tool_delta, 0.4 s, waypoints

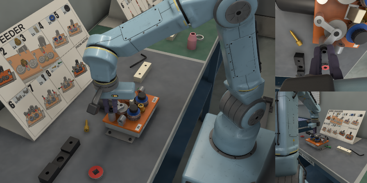R -99 613 626, 0 100 0, 100 0 -7, 12. Camera 698, -2 66 75, 100 3 0

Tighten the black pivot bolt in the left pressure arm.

R504502501500499600489
